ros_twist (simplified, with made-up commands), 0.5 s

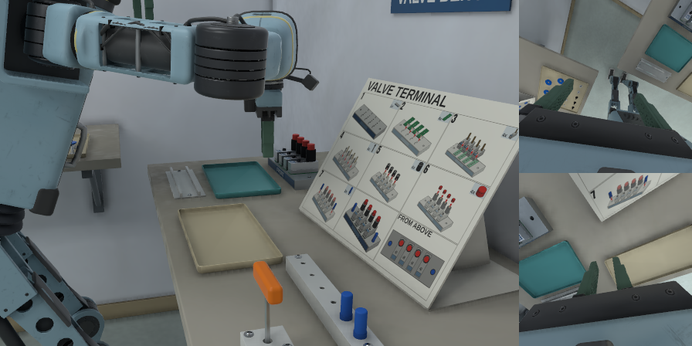R 417 -281 132, 0 0 -100, -38 -92 0, 27. L 330 279 391, 0 0 -100, 0 -100 0, 110. Base. Camera -52 -1196 381, 42 86 -28, 90 -44 -1

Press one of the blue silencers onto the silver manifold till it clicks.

right_twist: {linear: {x: -0.070, y: -0.259, z: -0.004}, angular: {x: 0.00, y: -0.01, z: -0.20}}
right_gripper: {position: 0.027}
left_twist: {linear: {x: 0.000, y: 0.000, z: 0.000}, angular: {x: 0.00, y: 0.00, z: 0.00}}
left_gripper: {position: 0.110}
cmd_vel: {linear: {x: 0.000, y: 0.000}, angular: {z: 0.000}}
